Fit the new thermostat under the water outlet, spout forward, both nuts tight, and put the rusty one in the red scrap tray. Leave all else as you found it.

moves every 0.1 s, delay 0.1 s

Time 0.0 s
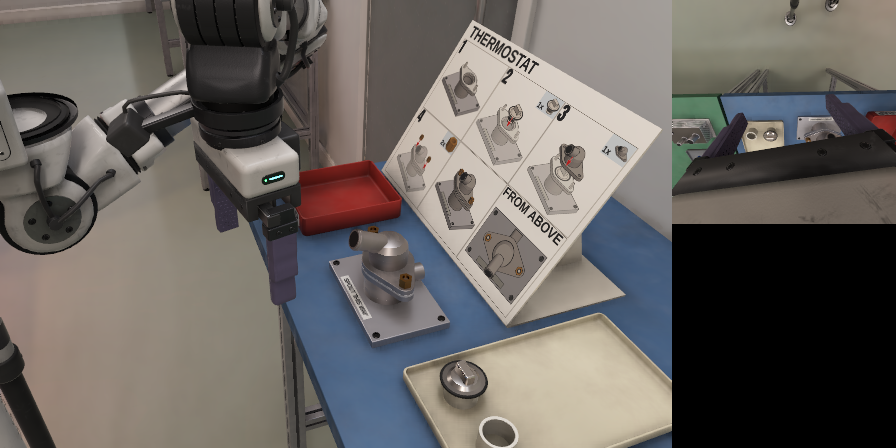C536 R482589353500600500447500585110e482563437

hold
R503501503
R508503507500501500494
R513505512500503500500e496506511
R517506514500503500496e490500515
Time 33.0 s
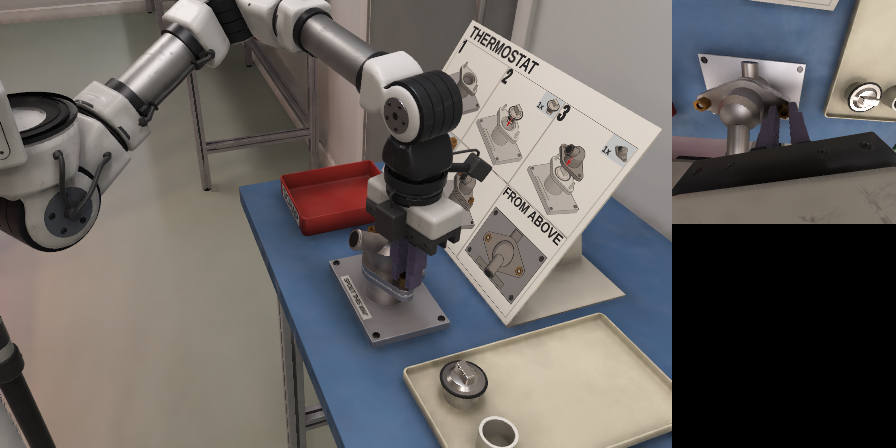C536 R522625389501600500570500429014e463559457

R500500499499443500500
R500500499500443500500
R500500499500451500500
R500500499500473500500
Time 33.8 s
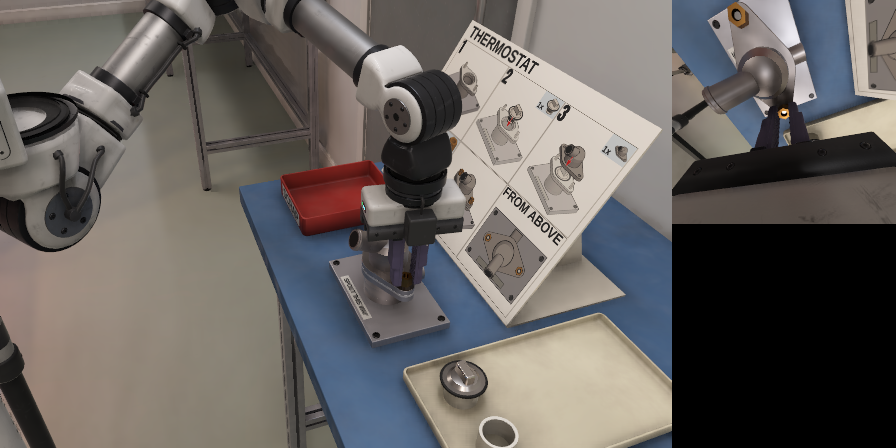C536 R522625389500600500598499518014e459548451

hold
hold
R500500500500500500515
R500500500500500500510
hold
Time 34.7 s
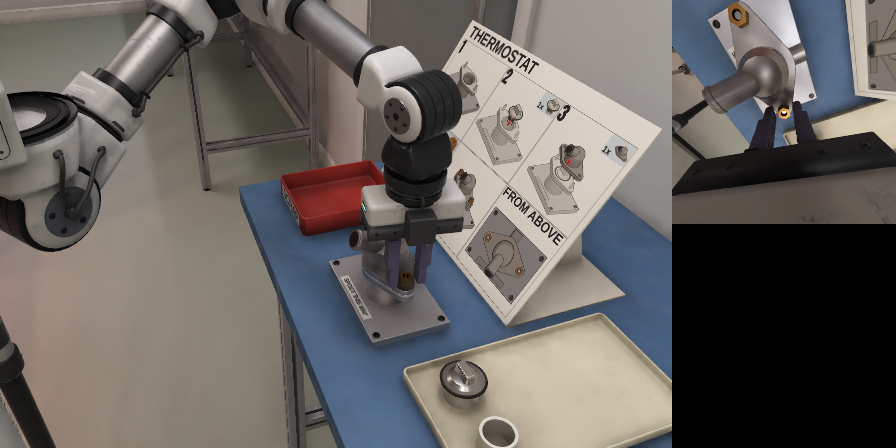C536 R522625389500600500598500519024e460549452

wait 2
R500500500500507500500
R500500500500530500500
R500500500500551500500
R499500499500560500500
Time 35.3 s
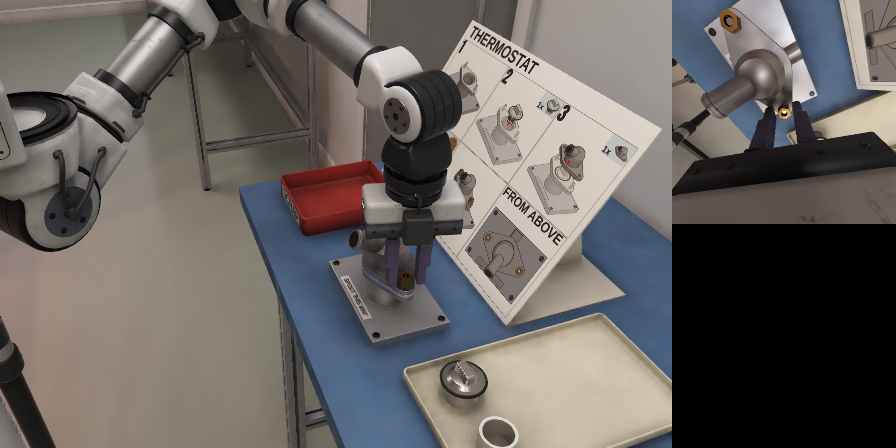C536 R522625389501600500600499501024e460551453

R500500499501561500500
R500500500501561500500
R500500500500561500500
R500500500500561500500
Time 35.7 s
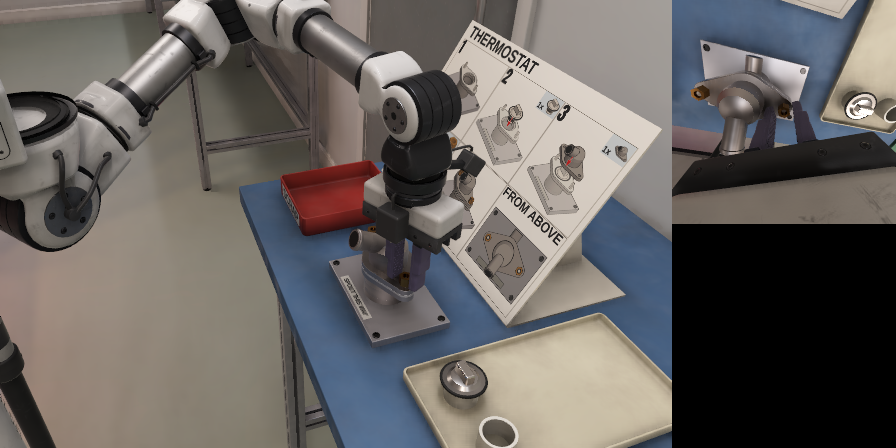C536 R522625388501600501564500423024e464561457

R500501500500561500500
R500501499500562500500
R500500500500562500500
R501500500500561499500
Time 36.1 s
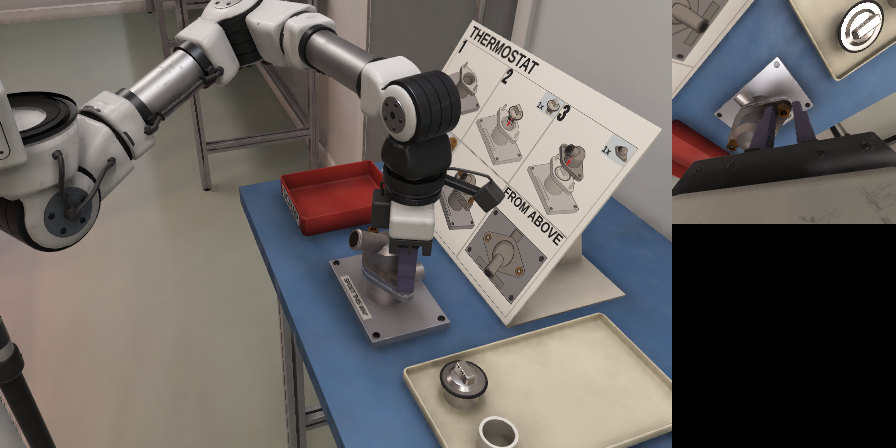C536 R522625388501600500469500405024e467572460

R501500500500561500500
R500500500501561500500
R499500500501554500500
R500500500500532500500
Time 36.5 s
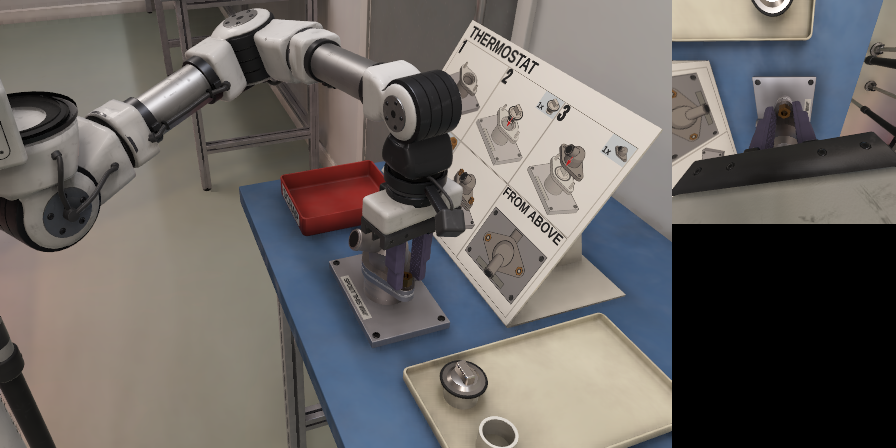C536 R522625388501600499411500455024e468577461

R500500500500511500500
hold
hold
hold
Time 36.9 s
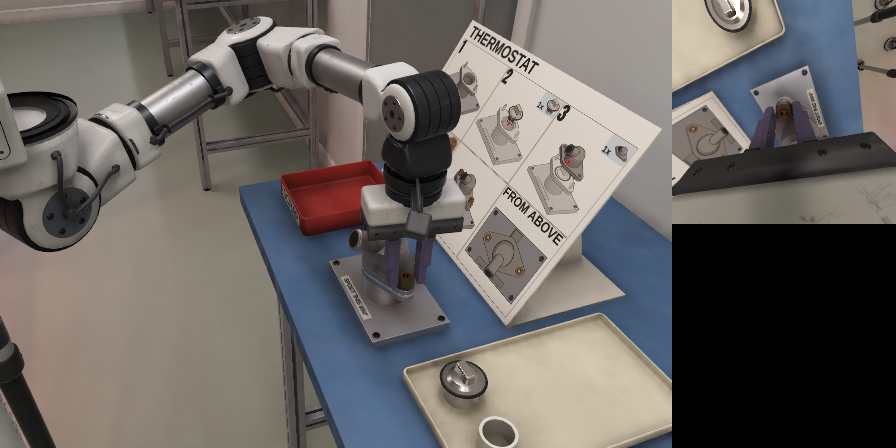C536 R522625388501600500402501482024e469579461

R500501500500500500494
hold
hold
R500500500500499500494
hold
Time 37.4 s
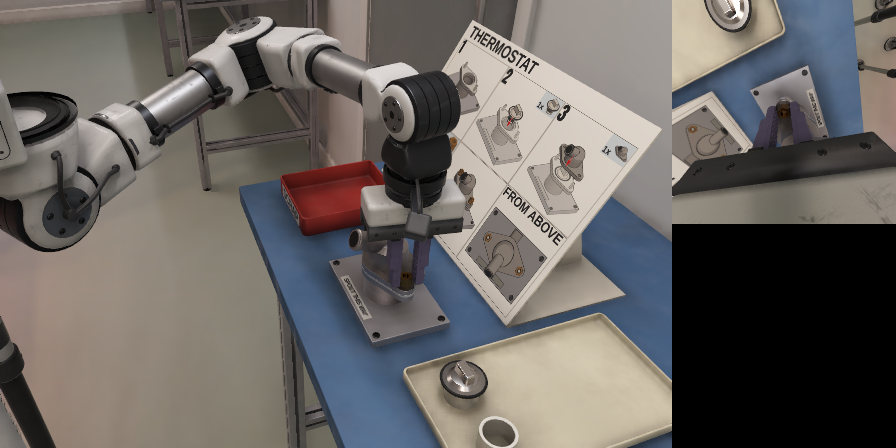C536 R522625388501600500402501482018e469579461

R500500500500500500495
hold
R500500500500500500495
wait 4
R500500500500493500500
R500500500500472500500
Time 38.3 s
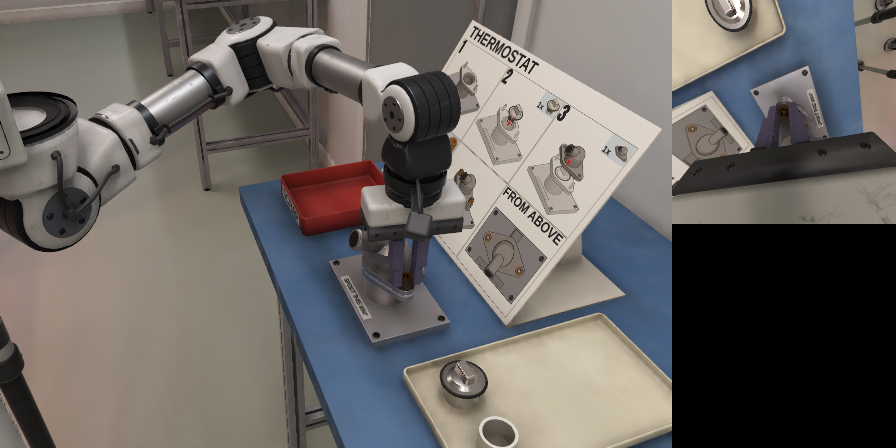C536 R522625388501600500402501480014e469579461

R500499500499453500500
R500499500499445500500
R500499500500443500500
R500499500500443500500
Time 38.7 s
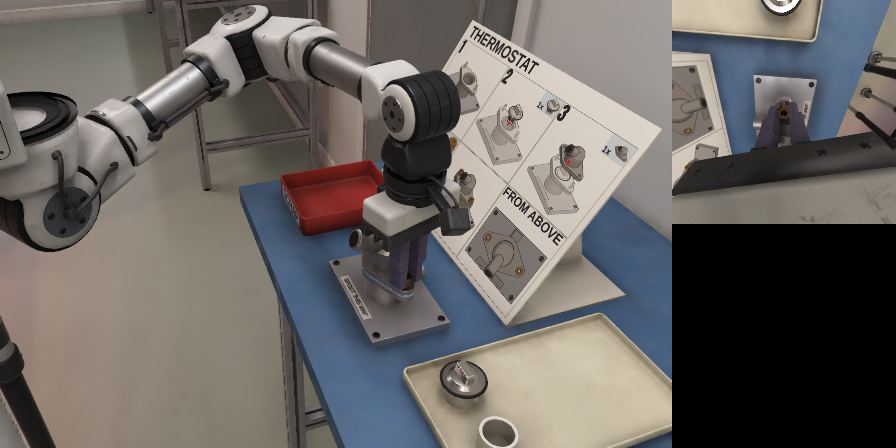C536 R522625388501600499428500431014e467575461

R500499500500443500500
R500499500500443500500
R500499500500442500500
R500499500499442500500
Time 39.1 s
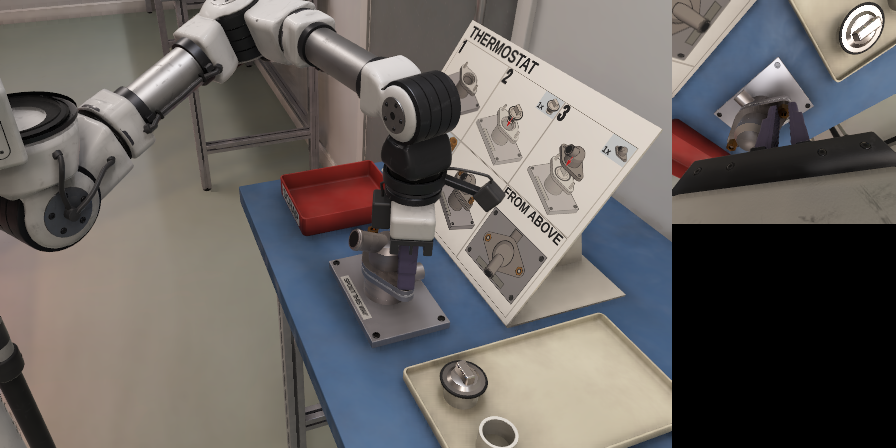C536 R522625388501600500513500401014e465564458

R500499500499443500500
R500499500500443500500
R500499500500443500500
R500499500500443500500
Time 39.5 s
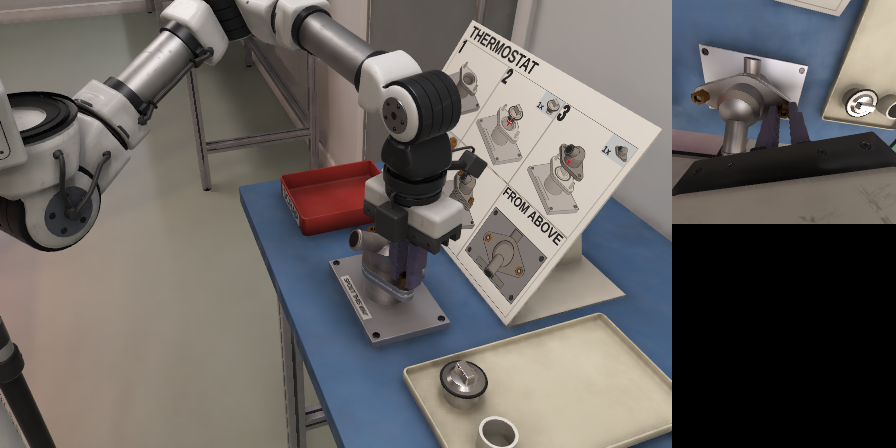C536 R522625388501600500583499444014e462555455

R500499500500443500500
R500499500500450500500
R500499500500470500500
hold
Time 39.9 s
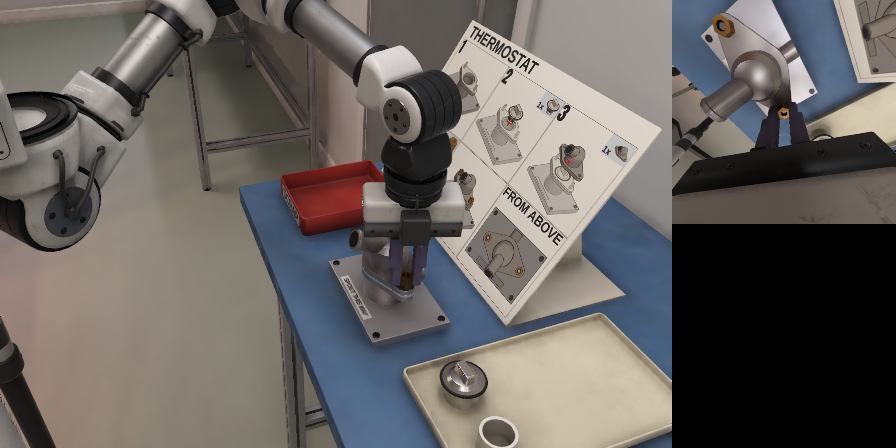C536 R522625388501600501599499515014e460548451

hold
R500499500500500500500
R500498500e501505503
Re502505503
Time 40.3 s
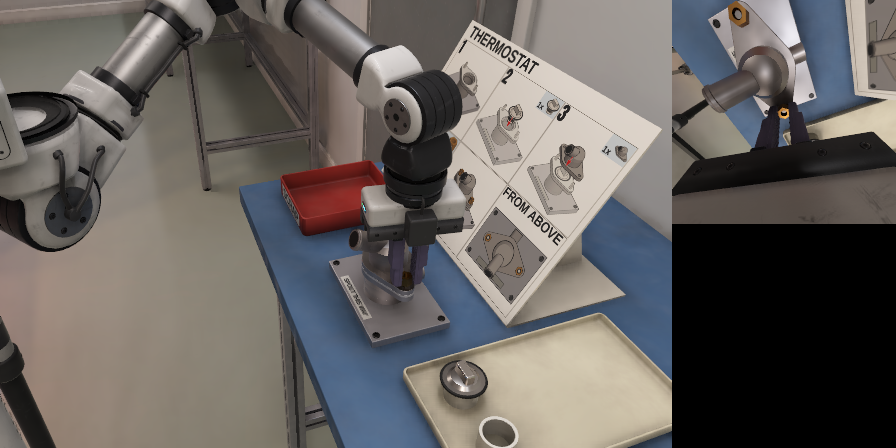C536 R522625388500600501598499519014e460549451

hold
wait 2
R500500500500500500514
R500500500500500500510
hold
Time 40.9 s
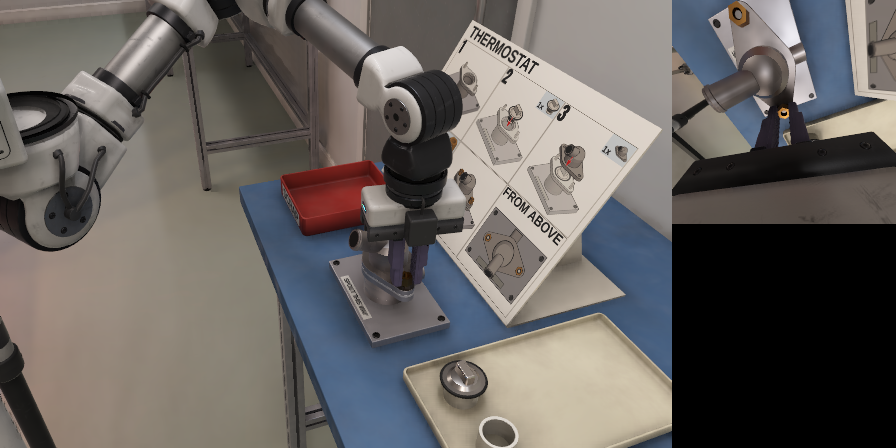C536 R522625388500600501598499519014e460549452

hold
hold
hold
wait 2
R500500500500506500500
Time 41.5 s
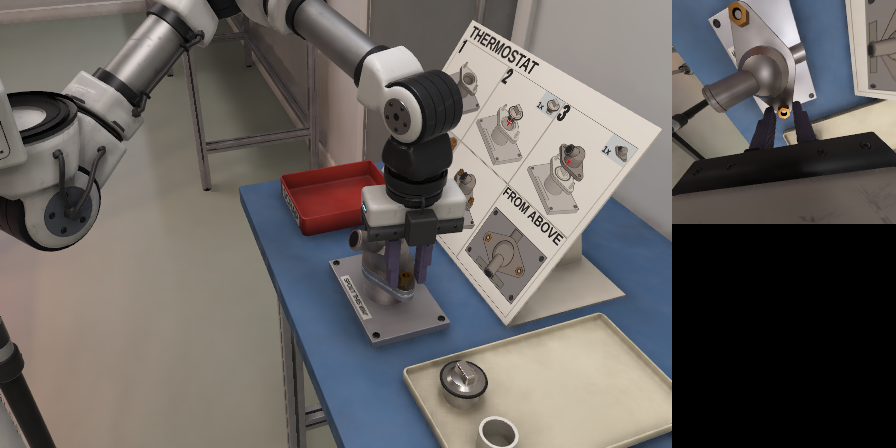C536 R522625388500600501598500519024e460549452

R500500500500527500500
R500500500500549500500
R499500500500559500500
R500500500501561500500
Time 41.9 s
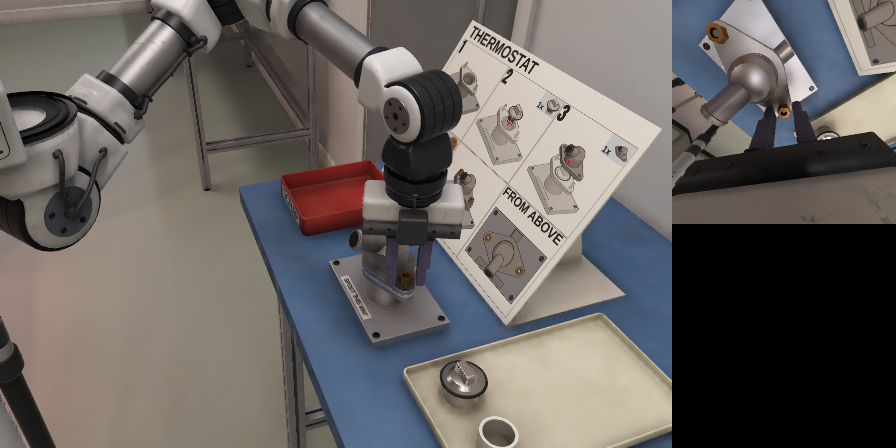C536 R522625388501600500598499482024e461553454

R500500500501561500500
R500500500500562500500
R500500500500562500500
R500501500500561500500
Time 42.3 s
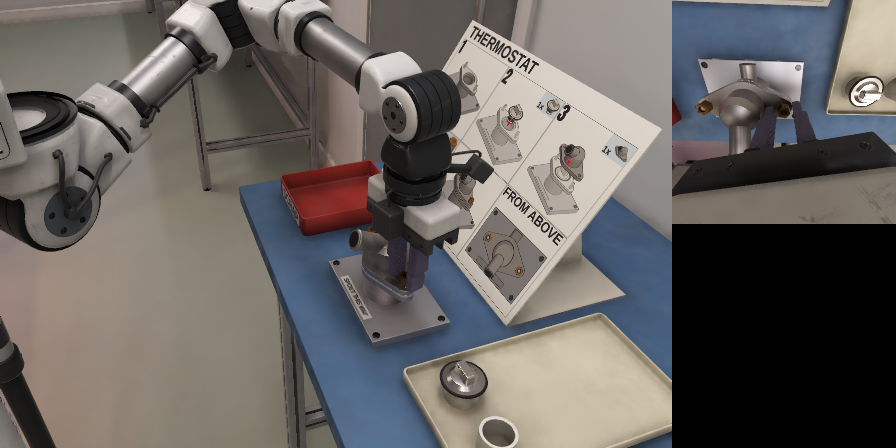C536 R522625389501600500537500407024e465565459

R500500499500561500500
R500500500500561500500
R501500500500561499500
R500500500500561500500
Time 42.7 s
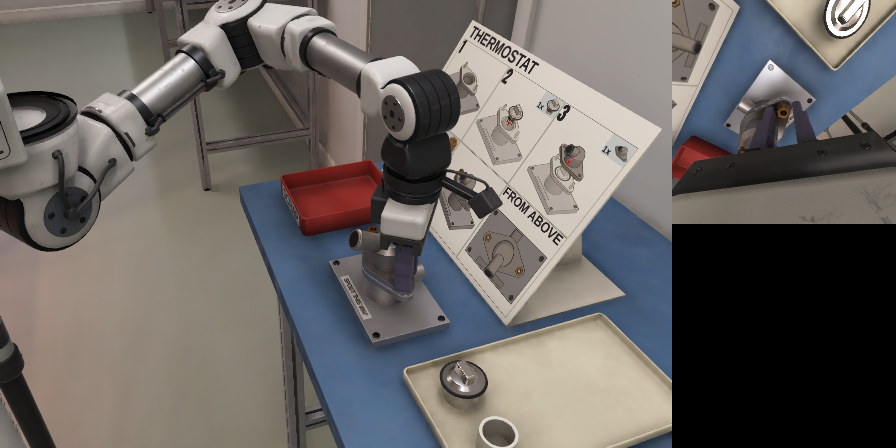C536 R522625388501600499461500408024e467572460

R500500500501562500500
R500500499501556500500
R500500499500534500500
R500501500500512500500
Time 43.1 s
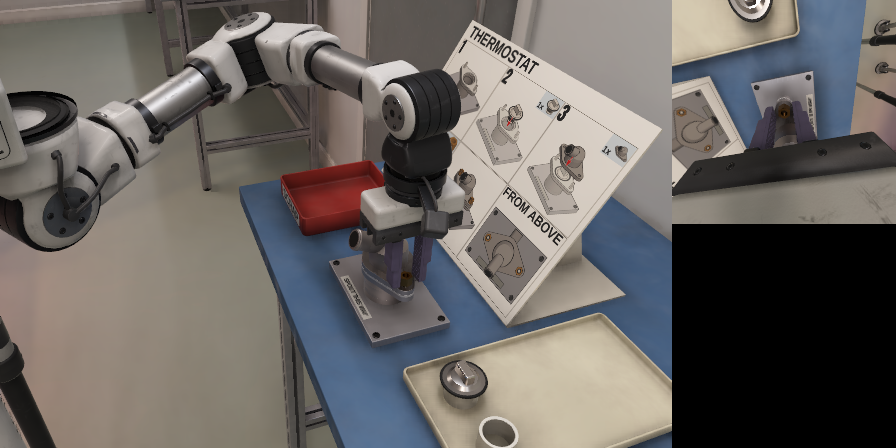C536 R522625388501600499404501471024e469579461

hold
hold
hold
R499500500500500500494
hold
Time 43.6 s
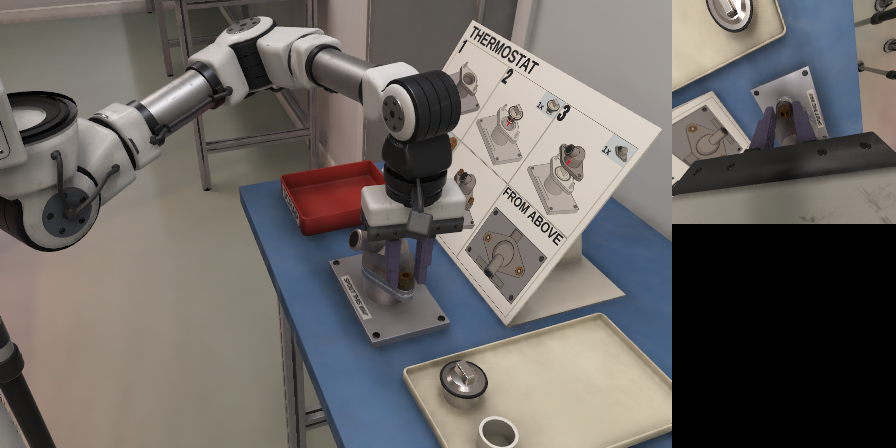C536 R522625388501600499402501481024e469579461

hold
hold
R500500500500500500494
hold
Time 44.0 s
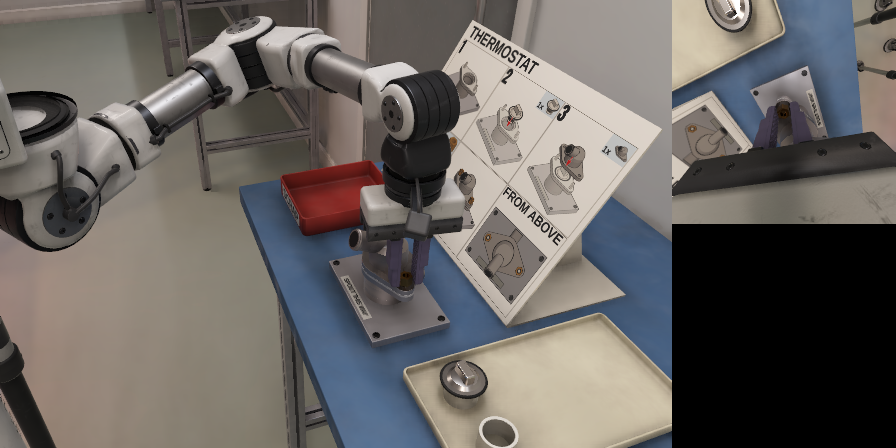C536 R522625388501600499402501481015e469579461

R500500500500500500495
hold
R500500500500500500495
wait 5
R500500500500495500500
R500500500500474500500
R500499500499454500500
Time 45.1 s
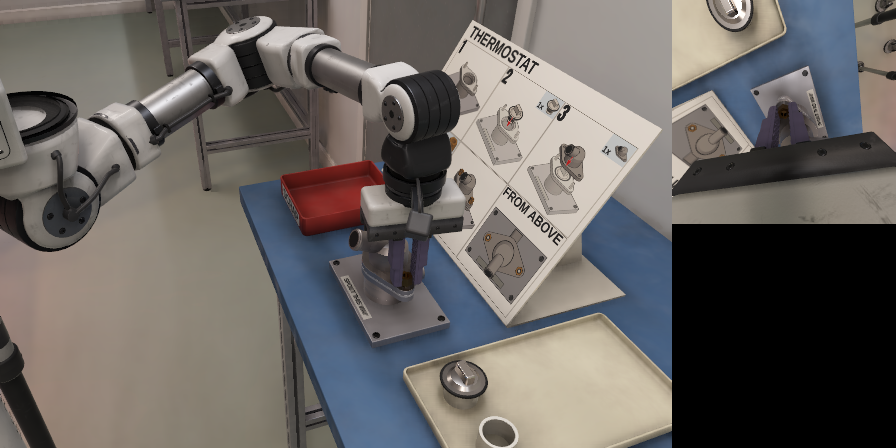C536 R522625388501600499403501474014e469578461

R500499500499445500500
R500499500500443500500
R500499500500443500500
R500499500500443500500
